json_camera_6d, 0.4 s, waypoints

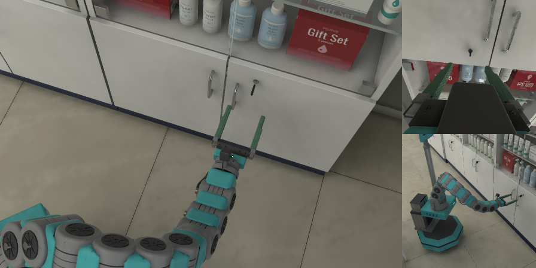R 115 -48 1387, 33 -86 38, -94 -31 12, 80. Camera 1828, 2 -40 -92
{"arm": {"position": [0.115, -0.048, 1.387], "rotation": [-0.012, 0.400, 0.917, -0.943, -0.309, 0.122], "gripper": 0.080}}

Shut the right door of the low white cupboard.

{"arm": {"position": [0.109, -0.035, 1.378], "rotation": [-0.005, 0.403, 0.915, -0.949, -0.290, 0.122], "gripper": 0.080}}
